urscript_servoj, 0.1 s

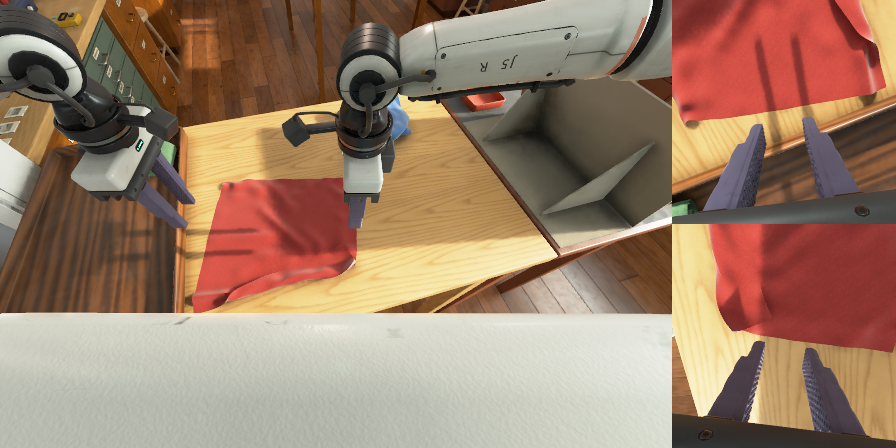R joints 100 19 -104 104 -83 78 -6, 398 -35 104, 0 -1 -100, 100 -1 0, 40. L joints 109 63 -112 120 -85 81 -35, 388 277 121, 0 0 -100, -100 -1 0, 39. Torso joints 354. Base. Head 0 60. Camera 136 0 507, 50 0 -87, 0 -100 0
servoj([1.7407, 0.3274, -1.8101, 1.8196, -1.4570, 1.3607, -0.1041]) # right
rq_move(175) # right
servoj([1.8998, 1.0984, -1.9544, 2.0919, -1.4856, 1.4220, -0.6036]) # left
rq_move(176) # left
set_torso([0.354])
set_base([0.000, 0.000, 0.0000])
set_head([0.0014, 1.0460])

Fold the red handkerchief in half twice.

servoj([1.7009, 0.3204, -1.8390, 1.8114, -1.5024, 1.3277, -0.0985]) # right
servoj([1.8339, 1.0823, -1.9776, 2.0873, -1.5493, 1.3605, -0.5761]) # left
rq_move(175) # left
set_base([0.000, 0.000, -0.0001])
